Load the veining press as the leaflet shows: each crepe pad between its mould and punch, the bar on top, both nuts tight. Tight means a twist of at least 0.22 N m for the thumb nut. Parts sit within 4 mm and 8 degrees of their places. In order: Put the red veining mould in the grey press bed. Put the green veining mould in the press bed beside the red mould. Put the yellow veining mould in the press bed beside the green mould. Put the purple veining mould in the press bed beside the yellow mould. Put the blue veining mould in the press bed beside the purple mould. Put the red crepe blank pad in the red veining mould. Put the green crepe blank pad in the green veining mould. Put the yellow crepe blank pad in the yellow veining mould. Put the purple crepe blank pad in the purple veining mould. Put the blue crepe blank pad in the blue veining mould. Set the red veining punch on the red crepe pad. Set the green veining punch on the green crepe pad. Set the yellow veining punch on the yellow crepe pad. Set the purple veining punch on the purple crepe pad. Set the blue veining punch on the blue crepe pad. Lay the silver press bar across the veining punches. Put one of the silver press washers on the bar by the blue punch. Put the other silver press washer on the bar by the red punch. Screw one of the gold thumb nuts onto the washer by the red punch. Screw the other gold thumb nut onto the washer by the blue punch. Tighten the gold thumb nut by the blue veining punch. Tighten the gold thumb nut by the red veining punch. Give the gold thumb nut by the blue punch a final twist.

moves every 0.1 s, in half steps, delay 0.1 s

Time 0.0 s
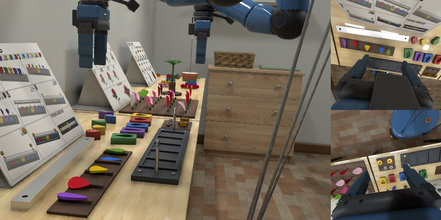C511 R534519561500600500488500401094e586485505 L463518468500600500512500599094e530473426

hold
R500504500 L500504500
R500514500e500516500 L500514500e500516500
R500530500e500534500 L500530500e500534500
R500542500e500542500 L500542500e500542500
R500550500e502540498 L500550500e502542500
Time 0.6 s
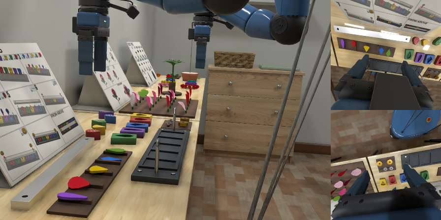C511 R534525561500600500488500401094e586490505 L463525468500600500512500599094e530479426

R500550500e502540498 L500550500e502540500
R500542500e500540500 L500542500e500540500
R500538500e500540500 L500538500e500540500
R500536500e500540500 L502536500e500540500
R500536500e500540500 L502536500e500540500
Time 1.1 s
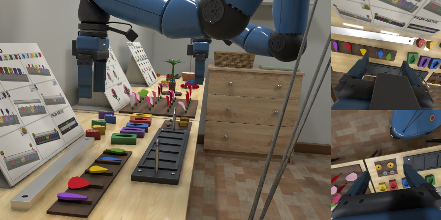C511 R534537561500600500488500401094e586502505 L463537468500600500512500599094e530490426

R500538500e500540500 L500540500e500540500
R500538500e500540500 L500538500e500540500
R500530500e498540502 L500530500e498540500
R500516500e497530503 L500516500e498528500
hold
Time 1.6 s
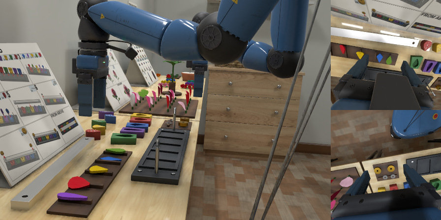C511 R534546561500600500488500401094e586512505 L463546468500600500512500599094e530500426

L500498500
hold
hold
R487502499500486500500 L501502487
R475504500500470500500 L504502472
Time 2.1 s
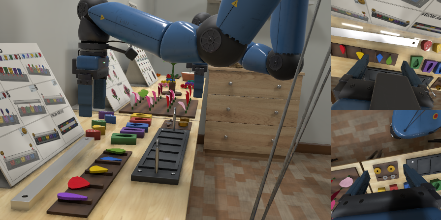C511 R533546561500600500493500400094e585512506 L463546467500600500512500599094e530500426

R466506502500466500500 L504502462
R459506501500466500500 L502500456
R455504502500466500500 L502502448
R454504504500466500500 L503506442
R453506502500468500500 L504504444
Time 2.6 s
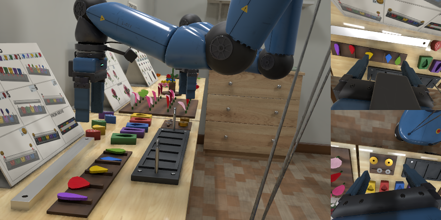C511 R520548561501600500529500404094e579512512 L464547452500600500512500599094e534504419

R453506501500468502500 L504504444
R453506502500466502500 L502504446
R458506505500466500500 L501502452
R466504504500466500500 L503500460
R474502502500470500500 L505500468
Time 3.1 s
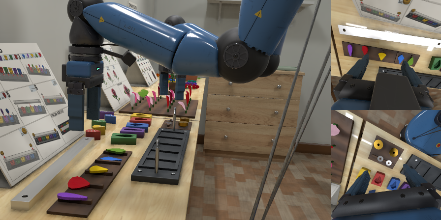C511 R508550562501600500558500418094e571512517 L464547439500600500512500599094e538506414

R486500501500482500500 L504498483
hold
hold
hold
R490504500500486502500 L500504492
R477510499500470502500 L499506480
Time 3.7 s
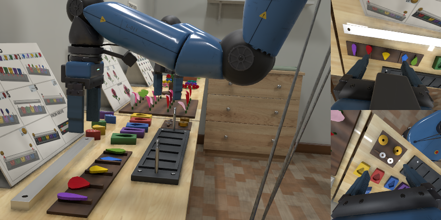C511 R507550562500600500563500422094e570511518 L465547438500600500512500599094e539507413

R471512498500466500500 L502506471
R469514499500466500500 L503504467
R463516500500468500500 L502506463
R461520501500468500500 L503506458
R461520499500466500500 L503506458
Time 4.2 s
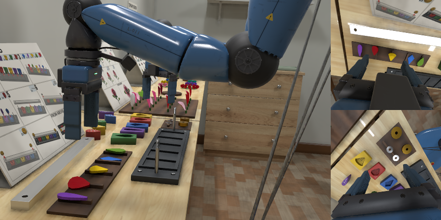C511 R498554562500600500584500446094e564510521 L465549429500600500512500599094e541508409

R463518498500466500500 L502506456
R463514498500466500500 L501506459
R467512497500466500500 L502506463
R471510498500468502500 L503506469
R480508501500470502500 L503504477
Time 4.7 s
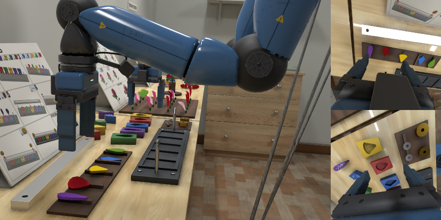C511 R488559562501600500597499477094e557508523 L466551417500600500512500599094e543509406

R490504500500482500500 L501502487
R498500500500494500500
hold
R500500500
hold
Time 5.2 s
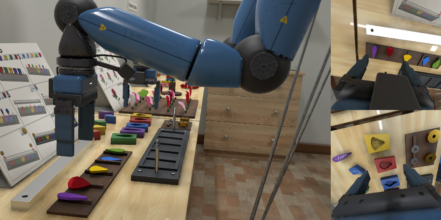C511 R486559562500600500599500489094e556507524 L466551415500600500512500599094e544509406

R500506498
R500512498500500500496
R500520500500498500500
R500524502500498500494
R501530504500498500500
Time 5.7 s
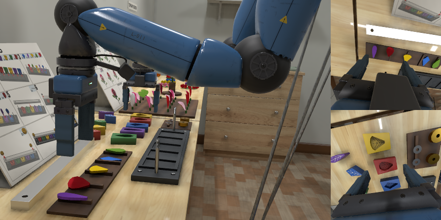C511 R486564562500600500599500489088e556508524 L466551415500600500512500599094e543509406

R501532504500496500500
R498532502
R498528502500498500496
R500522500500498500500
R502514500500498502500
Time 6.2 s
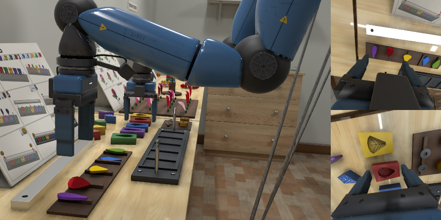C511 R485572563501600500600499492084e555507524 L466551415500600500512500599094e543509406

R502506500
hold
R500500500
R500500500500500500494
hold
R500500500500500500494
hold
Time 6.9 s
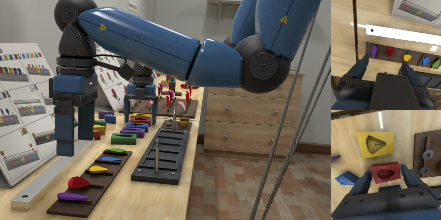C511 R486573563500600500600500493084e555507524 L466551415500600500512500599094e543509406

R500498500500500500494
hold
R500500500500500500494
hold
R500500500500500500494
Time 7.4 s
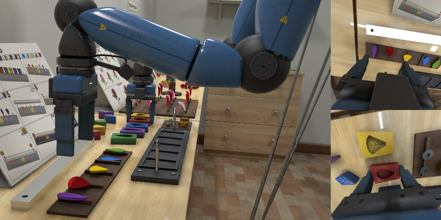C511 R486573563500600500600500493070e555507524 L466551415500600500512500599094e543509406

hold
R500500500500500500494
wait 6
R500490500
R502480500
R503464493
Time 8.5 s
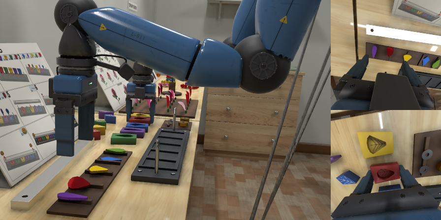C511 R486571563500600500600500493070e556507524 L466551415500600500512500599094e543509406

R504452483
R509456457
R511470430
R513484415
R514496409
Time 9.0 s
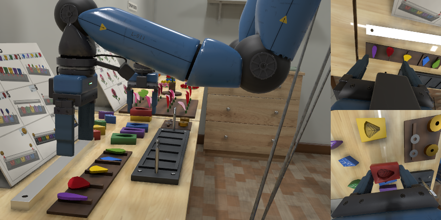C511 R488561548500600501600500493070e562510518 L466551415500600500512500599094e543509406

R516502410498502500500
R519502414
R519500414
R517498412
R516498410500502498500
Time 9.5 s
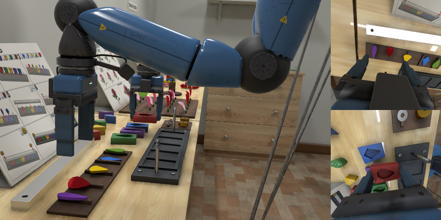C511 R493561524500600501600500492070e571512511 L466551415500600500512500599094e543509406

R516498408
R516498410498502500500
R514498411
R512498409
R512498409
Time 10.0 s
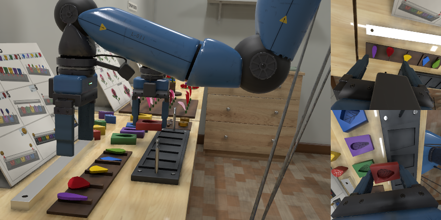C511 R497561498500600501600500490070e575512509 L466551415500600500512500599094e543509406

R514498407
R515498406498502498500
R516500410
R514500411500502500500
R514498407
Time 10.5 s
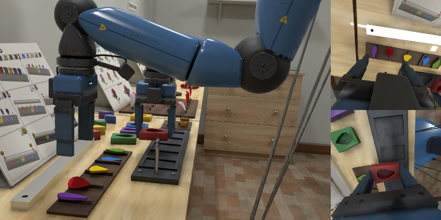C511 R501561470500600501599500489070e573512506 L466551415500600500512500599094e543509406

R514500409
R512502417
R509508432
R507516457
R504522481
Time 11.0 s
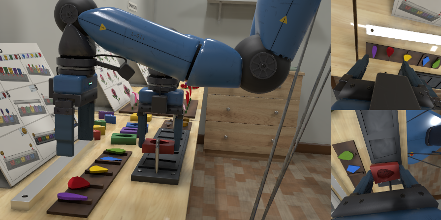C511 R504563453500600501599500489070e568511500 L466551415500600500512500599094e543509406

R501518494
R500512498498500500500
hold
hold
hold
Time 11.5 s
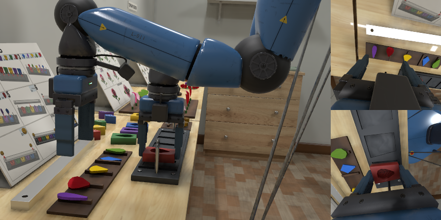C511 R504566452500600500599500488070e568511500 L466551415500600500512500599094e543509406

hold
R500500502
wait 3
R500502500
R500506500
R500508500
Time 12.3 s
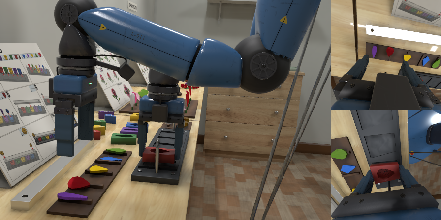C511 R504567453500600500599500488070e568511500 L466551415500600500512500599094e543509406

R502508500
R502506500
R500504500
R500504500
R500504500
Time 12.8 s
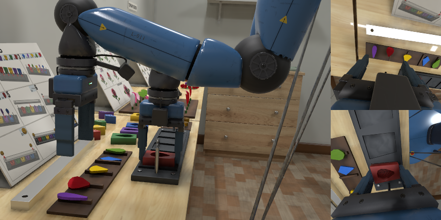C511 R504569452500600500599500489070e568511500 L466551415500600500512500599094e543509406

R500504500
R502504500
R502504500
hold
R502506500
hold
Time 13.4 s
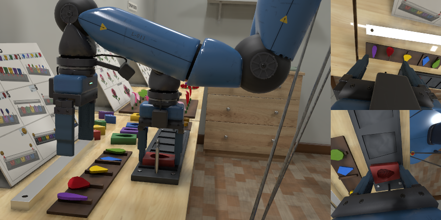C511 R504569452500600500599500489070e568511500 L466551415500600500512500599094e543509406

hold
R502504500
R502502500500500500514
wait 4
R500500500
hold
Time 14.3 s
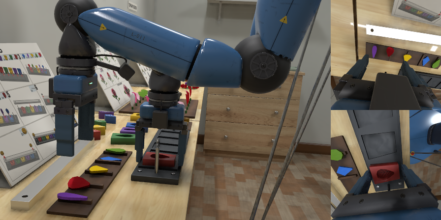C511 R504570452500600500599500489084e568511500 L466551415500600500512500599094e543509406

hold
R500490502
R499480504
R493468514
R486462528
R475472553500498500500
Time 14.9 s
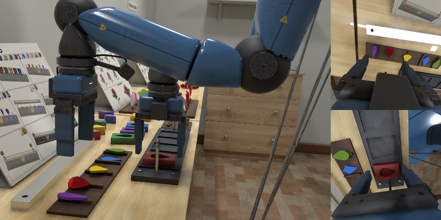C511 R502562457500600500599500489084e569511501 L466551415500600500512500599094e543509406

R466488574500494500500
R460496583500492500500
R458498586500492500500
R458498584502492500500
R459498581502490500500
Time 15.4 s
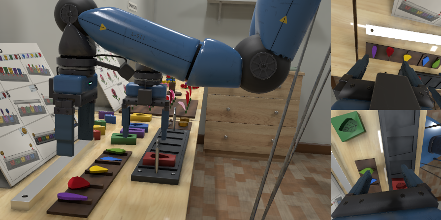C511 R491561480500600500600500496084e567511505 L466551415500600500512500599094e543509406

R459498579502490500500
R458500577500492502500
R457500582500492502500
R459504581502492500500
R467524561
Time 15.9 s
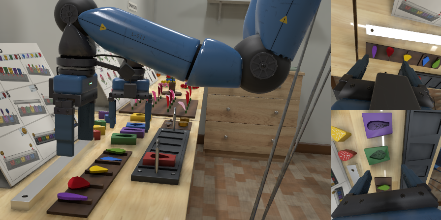C511 R480562500501600499600499504084e559510508 L466551415500600500512500599094e544509406

R480544537
R491548516
R497538505500500502500
R500524502
R502514502
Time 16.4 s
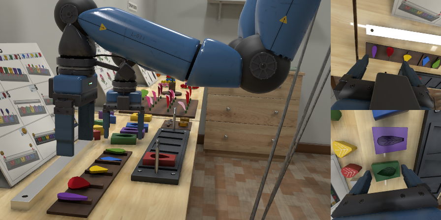C511 R478572506500600500600500505084e557509509 L466551415500600500512500599094e543509406

hold
hold
R500500498500500500494
hold
R500498500500500500494
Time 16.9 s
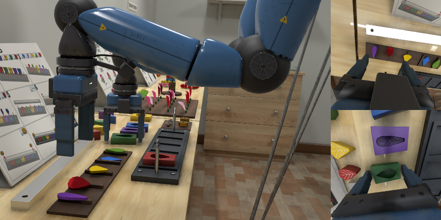C511 R478573506500600500600500505079e557509509 L466551415500600500512500599094e543509406

R500498500500500500494
hold
hold
R500500500500500500494
R500500500500500500494
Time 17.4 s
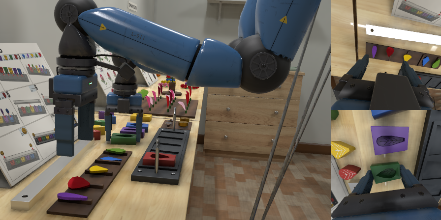C511 R478573506500600500600500505072e557509509 L466551415500600500512500599094e543509406

hold
R500500500500500500494
hold
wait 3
R502492502
R503482503
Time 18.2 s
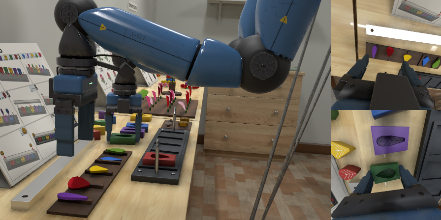C511 R478573506500600500600500505070e557509509 L466551415500600500512500599094e543509406

R503470503
R506458499
R518458479500502500500
R528464461500506500500
R538480450500508500500
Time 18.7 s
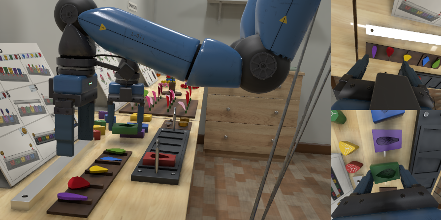C511 R481564503500600500600500503070e561510508 L466551415500600500512500599094e543509406

R545494445500508500500
R546498442500508500500
R548498442500508498500
R549500444500508498500
R547502444498508500500
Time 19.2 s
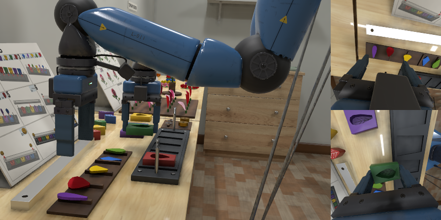C511 R493562487500600501600500495070e571512507 L466551415500600500512500599094e543509406

R546502442498508500500
R544500443500508500500
R539504448500506498500
R531510456
R518518473
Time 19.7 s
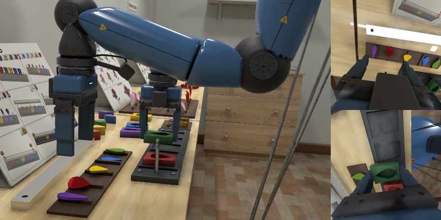C511 R505563472500600501599500488070e576512507 L466551415500600500512500599094e543509406

R508524488
R503518497
R502508500
hold
R500500500
